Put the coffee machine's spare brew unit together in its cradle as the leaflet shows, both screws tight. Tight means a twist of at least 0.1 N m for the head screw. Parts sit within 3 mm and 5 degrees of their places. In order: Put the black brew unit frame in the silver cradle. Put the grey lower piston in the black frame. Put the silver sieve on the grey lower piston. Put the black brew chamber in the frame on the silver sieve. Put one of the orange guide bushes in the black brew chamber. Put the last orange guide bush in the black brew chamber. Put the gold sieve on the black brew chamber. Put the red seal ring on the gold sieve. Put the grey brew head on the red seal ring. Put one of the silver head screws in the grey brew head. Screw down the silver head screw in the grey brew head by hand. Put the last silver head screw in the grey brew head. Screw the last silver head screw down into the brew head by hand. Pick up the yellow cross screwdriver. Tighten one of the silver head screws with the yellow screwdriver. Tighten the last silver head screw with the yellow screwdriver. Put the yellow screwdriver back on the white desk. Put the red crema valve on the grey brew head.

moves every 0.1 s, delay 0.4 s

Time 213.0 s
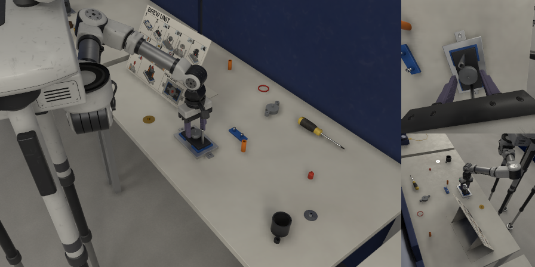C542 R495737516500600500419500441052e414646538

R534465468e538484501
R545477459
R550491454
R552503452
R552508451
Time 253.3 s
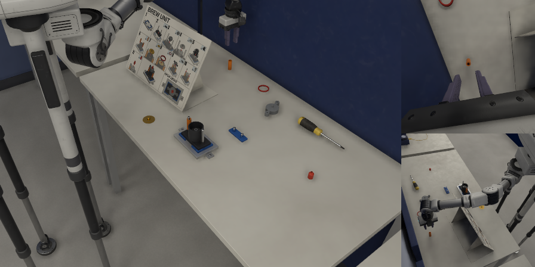C542 R534717640500600500418500443034e450642608

hold
hold
hold
R500510500
R500520499e498515507
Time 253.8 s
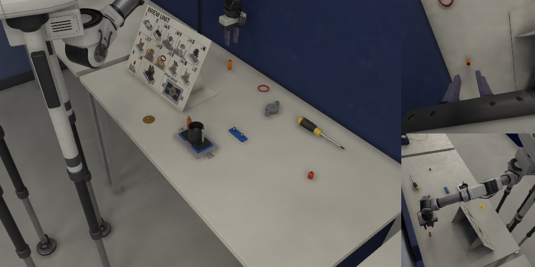C542 R534717640500600500418500443034e455632602

R500533499e497524510
R500538500e496531512
R500538500e497532510
R500532500e497528508
R500525500e498521505
R499518500e499516504
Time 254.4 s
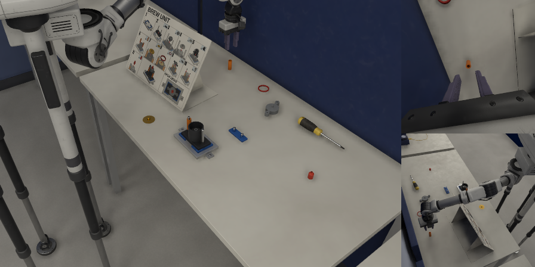C542 R534724640500600500418500443034e455637604

R500513500
R500509500
R500506500
R500504500
hold
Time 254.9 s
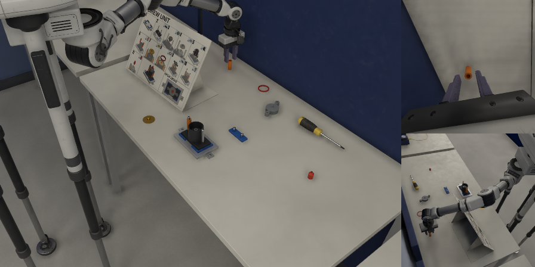C542 R534739640500600500418500443034e455650607

hold
hold
R500500500500500500466
hold
hold
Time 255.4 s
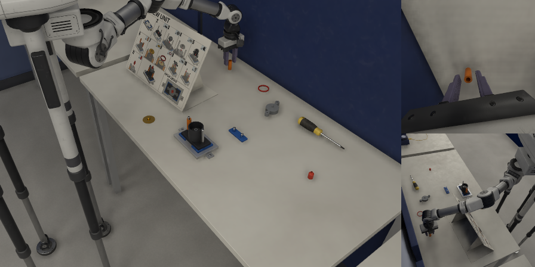C542 R533742640500600500418500443034e455652607

hold
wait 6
R500493500
R500486500
R500477500
R499471499
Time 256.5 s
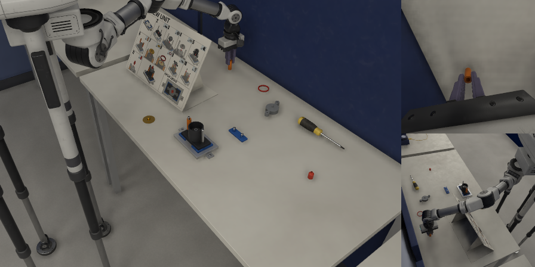C542 R533742640500600500418500443015e455652607

R500461500
R500453499
R502445489e492472497
R503444475e490470497
R507453455e489475497
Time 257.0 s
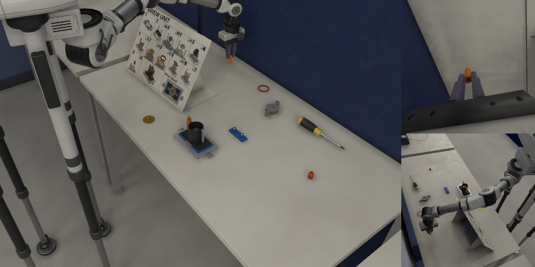C542 R533732639500600500418500443015e453647608

R508467441e492480497
R509480431e495494500
R507485431e497499501
R499488432e495505504
R490487433e492501504
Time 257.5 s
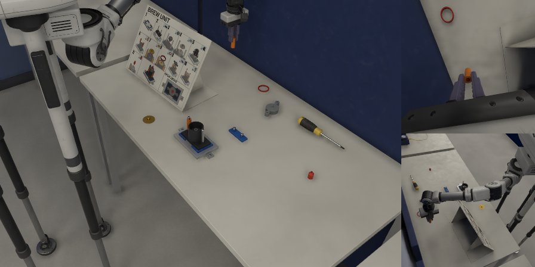C542 R535707627501600500418501443015e449633606

R479487434e487501506
R471488436e486505508
R466493441e485507509
R466500446e488503506
R472511459
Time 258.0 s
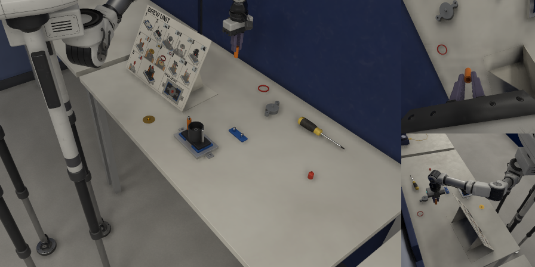C542 R534700593501600500418501443015e445632607

R480518471
R490520485
R496516494
R499509500
R500504500
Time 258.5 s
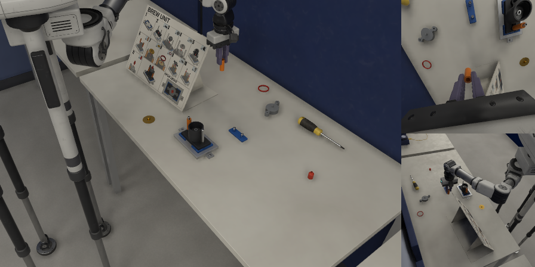C542 R519699568501600501418501443015e439633610

hold
hold
hold
B499499500
B496494500
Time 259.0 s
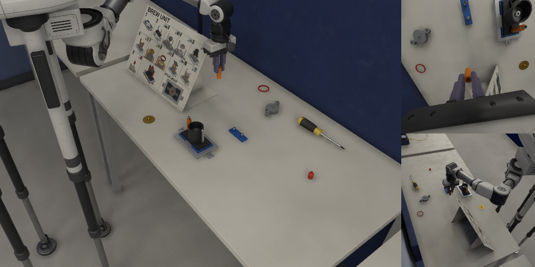C542 R517705565500600500418500443015e440635611

B491487500
R500499499 B485479500
B480472500
B477466500
B474462499
B471459499
B470457499
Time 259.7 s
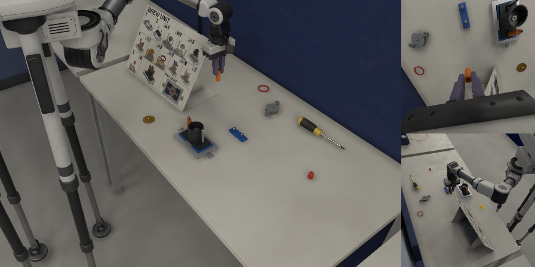C542 R516705560500600500418500443015e438635606

B470456500
B470457500
B471459500
B474462500
B477467500
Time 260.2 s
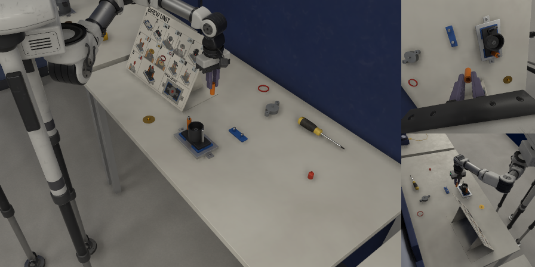C542 R510705537500600500418500443015e432635583

B481473500
B485480499
B491486500
hold
hold
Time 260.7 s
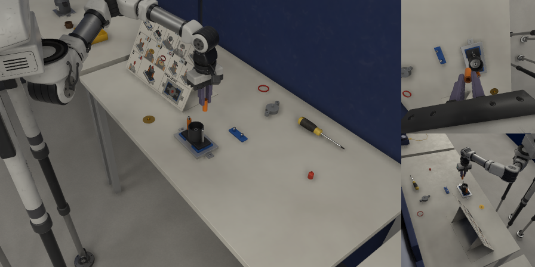C542 R503705514500600500418500443015e426635560

hold
hold
hold
hold
hold
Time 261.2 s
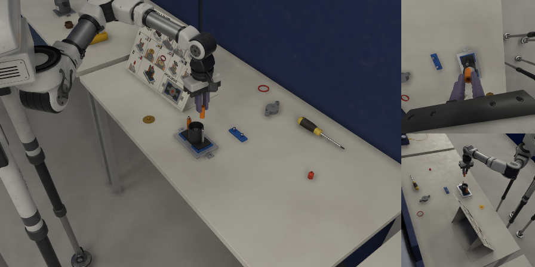C542 R501705507500600500418500443015e424635552

hold
R499509500
R499518500
R498523500
R499520500
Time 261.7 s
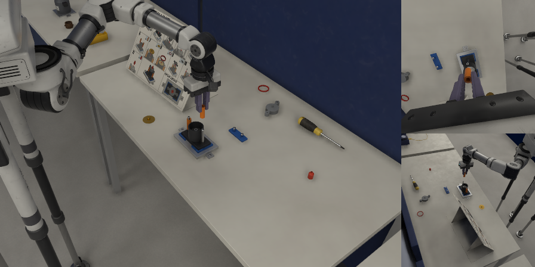C542 R501705507500600500418500443015e424635553

R499516499
R500512500
R500509500
R500506500
R500504500
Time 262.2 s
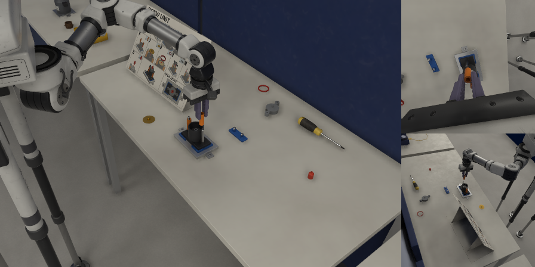C542 R501713507500600500418500443015e425638553

R500503500
hold
hold
hold
R502501501
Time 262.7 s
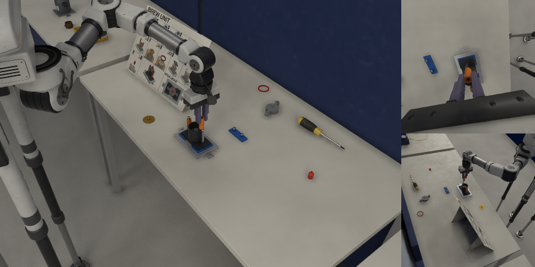C542 R501717507500600500418500443015e425640554

R504502501
hold
hold
R501500500
hold
hold
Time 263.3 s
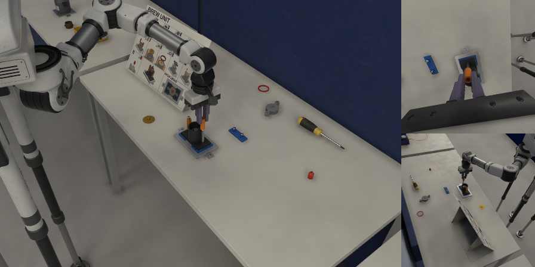C542 R502718507500600500418500443015e426641554

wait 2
R500501500
R500502499
R500503499
hold
R499503500
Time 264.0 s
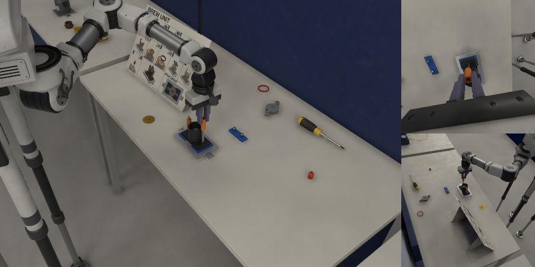C542 R502718507500600500418500443015e426641553

R499504500
R500505500
hold
hold
R499502500
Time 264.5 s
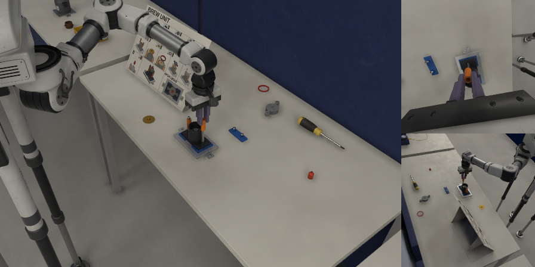C542 R502719507501600500418500443015e427641553

R499499501
hold
R499499501
R499500500
R499501500
R500502500
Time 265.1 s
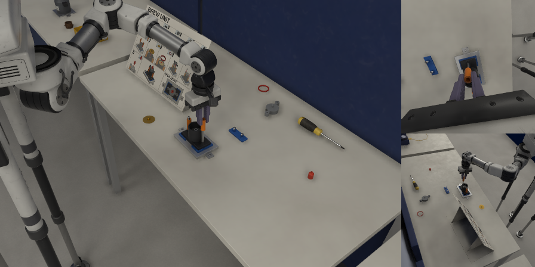C542 R502719507500600500418500443015e426641554

R500503500
R500503500
R499503500
hold
hold
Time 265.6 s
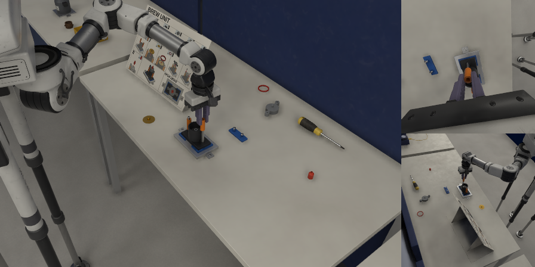C542 R502719507500600500418500443015e426641554

hold
R500509500
R500517500
R500523500
R500522500
R500519500
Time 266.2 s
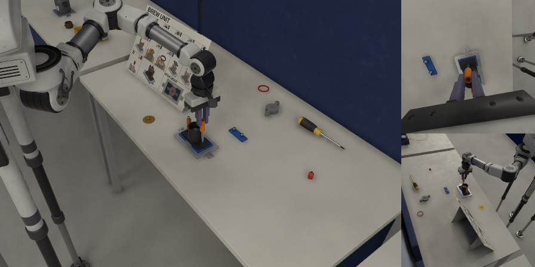C542 R501720507500600500418500443015e426642554

R500515500
R501511500
R500507500
R500503500
hold
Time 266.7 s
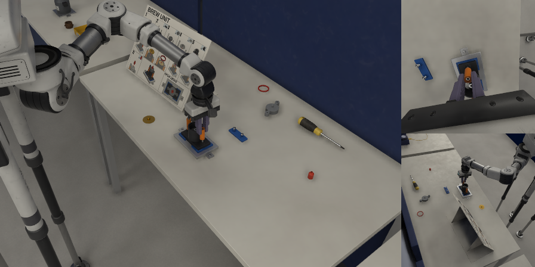C542 R501730507500600500418500443015e428647554

hold
R500500500500500500515
R500500500500500500511
hold
hold
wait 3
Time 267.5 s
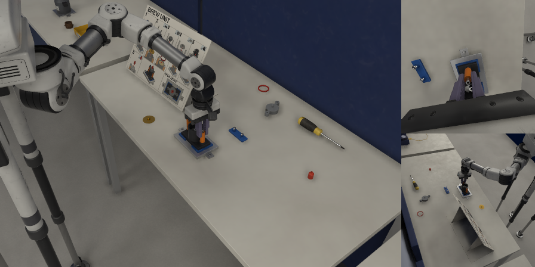C542 R501733507500600500418500443015e428648554

hold
R501495501
R501489501
R498483503
R494481505
R486481511
R477482518
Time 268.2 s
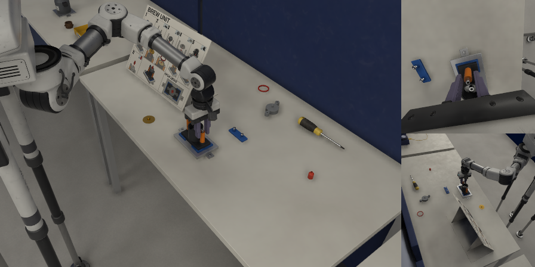C542 R501732507500600500418500443026e428648554

R464488528
R455493536
R448499542
R445503543
R444508542
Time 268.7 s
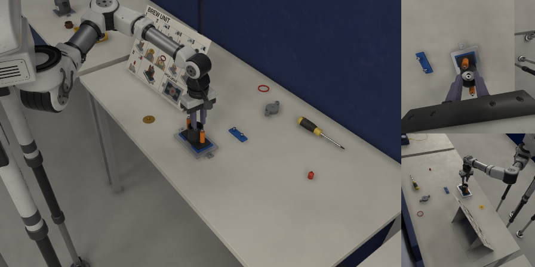C542 R497723511501600500418500443026e420643556

R444511541
R449515539
R455518536
R467521527
R476522519
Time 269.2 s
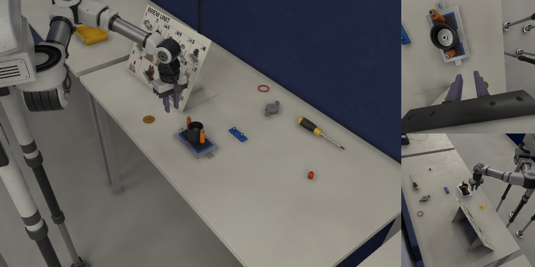C542 R472723531501600500418501443026e388640559

R486520510
R492517506
R497513502
R500509501
R501506499
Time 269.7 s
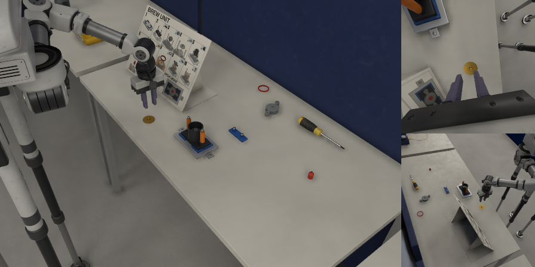C542 R452732547501600499418500443026e366644556

R501504499
hold
R500501500
hold
hold
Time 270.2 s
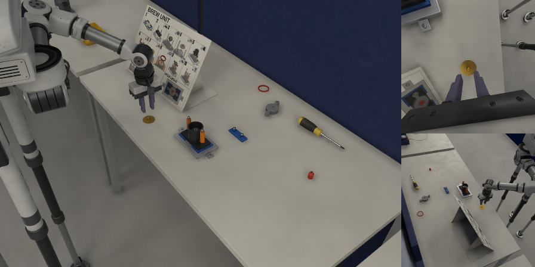C542 R450738549500600500418500443026e365647556

hold
R500508500
R500516500
R500519500
R500516501e502513502
R500513501
R500510501
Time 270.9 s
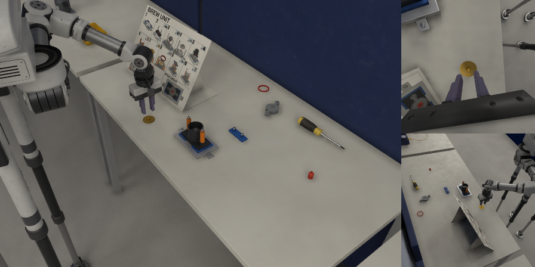C542 R450741549500600500418500443026e366647556

R500506500
R500503499
R500501499
hold
R500500500500500500474
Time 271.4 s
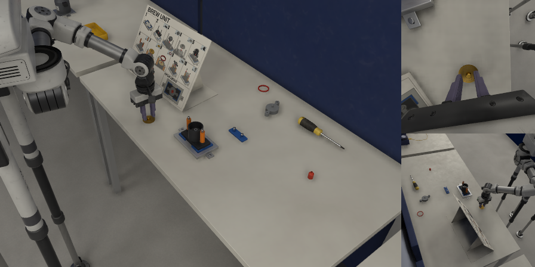C542 R450748549500600500418500443026e367653558

hold
hold
hold
hold
hold
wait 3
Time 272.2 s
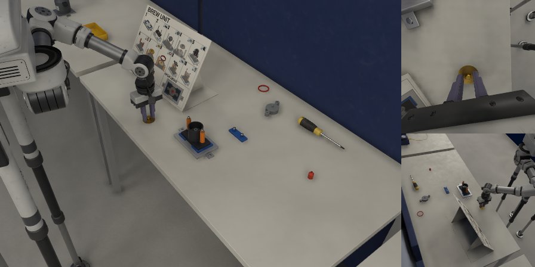C542 R450748549500600500418500443015e367653558

hold
R500494500
R501487499
R505479496
R511475492
R520470486
R529468480
R536469474
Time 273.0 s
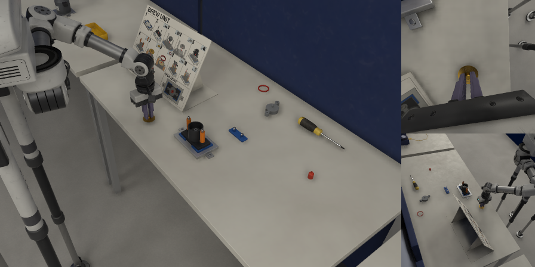C542 R450746548500600500418500443011e367652557

R539473471
R541475470
R543477470
R544480470
R543485470
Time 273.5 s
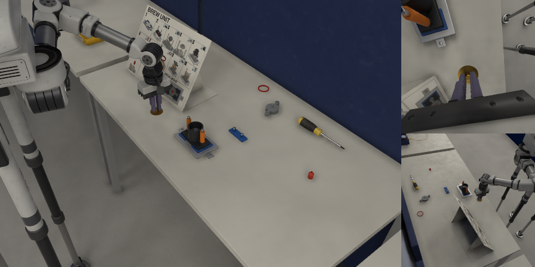C542 R461731541500600500418500443011e376645559

R542491471
R539496473
R531504478
R521511485
R511514492
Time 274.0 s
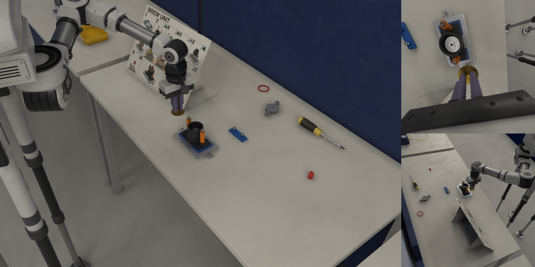C542 R482721525500600500418500443011e401641559

R505513497
R501511499
R500508500
R499505500
R499504500
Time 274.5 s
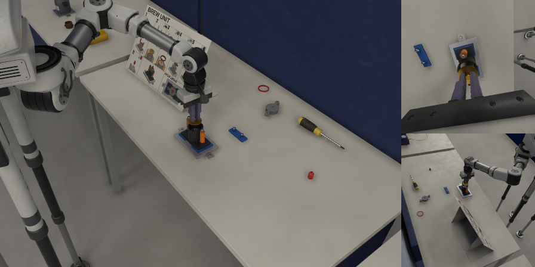C542 R495723515500600500418500443011e418643557

hold
hold
hold
hold
R500499500499500499500
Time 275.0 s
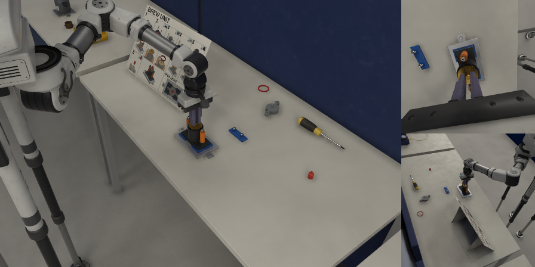C542 R495727515500600500418500443011e418645557

hold
hold
hold
hold
hold
hold
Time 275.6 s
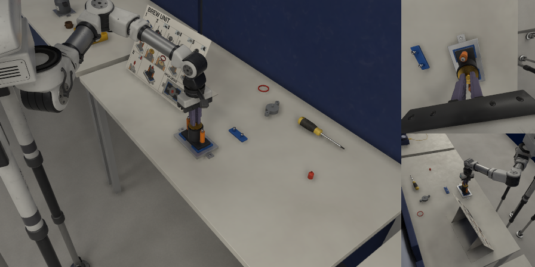C542 R495727515501600499418500443011e418645557

R500501500
R500502500
R500503500
R500503500
R500503500
R500503501
R500503501
hold
R500502500
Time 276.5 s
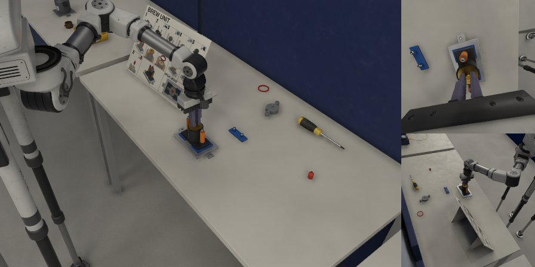C542 R495728515501600499418500443011e418646557

hold
hold
R500502500
R500503500500500500515
R500503500500500500508
hold
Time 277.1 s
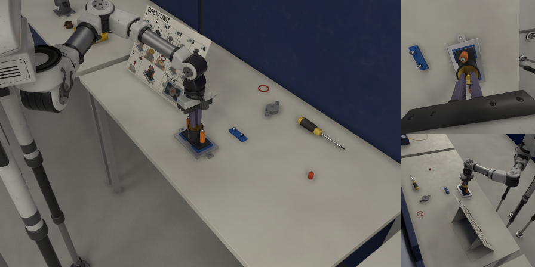C542 R495729515501600499418500443011e418646557

hold
hold
hold
hold
hold
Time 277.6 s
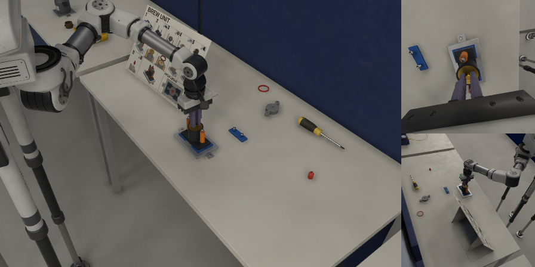C542 R495729515501600498418500443011e418647557

hold
hold
R500500500500500500481
hold
hold
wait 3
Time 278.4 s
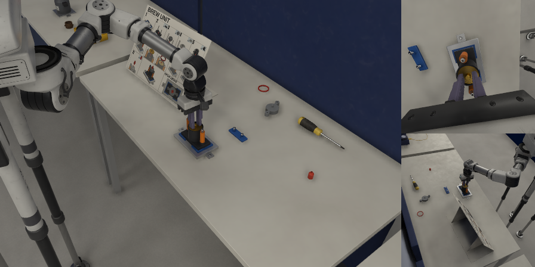C542 R495729515501600499418500443019e418647557

R501501500
hold
R502501499
hold
hold
